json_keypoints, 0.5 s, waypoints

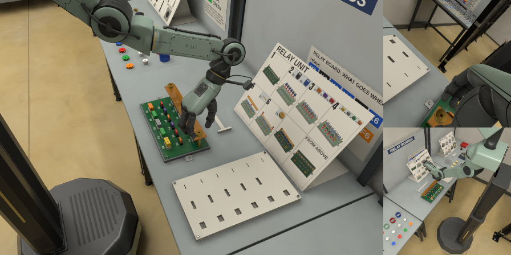R 536 -267 104, 0 0 -100, -99 -15 0, 45, tips 19 24 149, 31 88 150, 8 88 150, -13 49 79. Base. Camera 227 -876 784, 30 64 -71, 91 -42 -1
{"arm": {"points": [535.2, -266.7, 223.6, 567.7, -262.1, 103.6, 503.5, -272.1, 103.5], "thumb": [19.2, 24.1, 148.7], "index": [31.1, 88.1, 149.7], "middle": [8.2, 88.2, 149.5], "ring": [-13.5, 48.5, 79.2]}, "base": [0.0, 0.0, 0.000]}

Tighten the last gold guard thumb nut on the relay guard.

{"arm": {"points": [532.1, -266.1, 238.9, 561.1, -251.6, 118.9, 503.7, -282.3, 118.9], "thumb": [19.3, 24.2, 148.8], "index": [30.4, 88.1, 149.0], "middle": [7.7, 88.9, 149.5], "ring": [-13.5, 48.5, 79.3]}}
